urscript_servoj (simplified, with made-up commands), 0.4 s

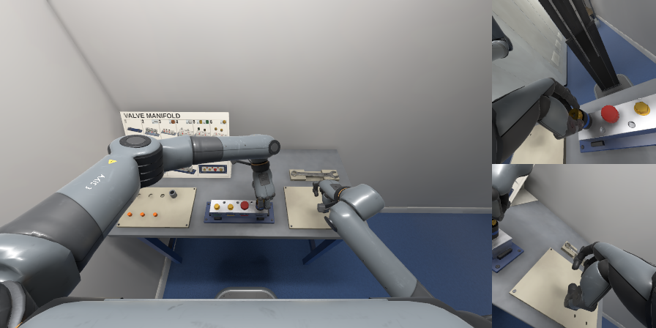R joints -19 39 -18 129 10 -63 34, 433 -270 147, -1 0 -100, 100 1 -1, 16, tips 17 24 107, 26 69 109, 6 44 75, -13 40 66. L joints 71 18 -85 70 114 -78 -106, 449 -53 121, 1 -1 -100, 96 29 0, 19, tips 18 -29 123, 25 -64 124, 6 -65 124, -13 -42 57. Torso joints 868. Base. Head 0 52. Camera 125 0 752, 62 0 -78, 0 -100 0
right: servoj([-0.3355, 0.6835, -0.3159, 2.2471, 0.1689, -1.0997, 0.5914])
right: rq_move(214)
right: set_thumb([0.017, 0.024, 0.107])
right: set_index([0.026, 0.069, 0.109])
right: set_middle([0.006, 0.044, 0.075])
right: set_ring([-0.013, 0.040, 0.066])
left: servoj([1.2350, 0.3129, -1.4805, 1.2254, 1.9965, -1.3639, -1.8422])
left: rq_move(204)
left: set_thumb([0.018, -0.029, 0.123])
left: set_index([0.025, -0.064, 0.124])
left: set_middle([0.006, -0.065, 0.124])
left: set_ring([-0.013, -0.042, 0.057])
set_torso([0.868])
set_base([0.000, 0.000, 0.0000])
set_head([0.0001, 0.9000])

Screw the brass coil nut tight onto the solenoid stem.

right: servoj([-0.3369, 0.6831, -0.3158, 2.2451, 0.1694, -1.0958, 0.5906])
right: rq_move(212)
right: set_thumb([0.017, 0.024, 0.108])
right: set_middle([0.006, 0.044, 0.074])
left: servoj([1.3436, 0.0378, -1.6263, 1.0201, 1.8555, -1.6897, -2.5258])
left: rq_move(244)
left: set_thumb([0.017, -0.039, 0.120])
left: set_index([0.025, -0.058, 0.122])
left: set_middle([0.006, -0.059, 0.122])
set_torso([0.869])
set_base([0.000, 0.000, -0.0005])
set_head([0.0018, 0.8995])
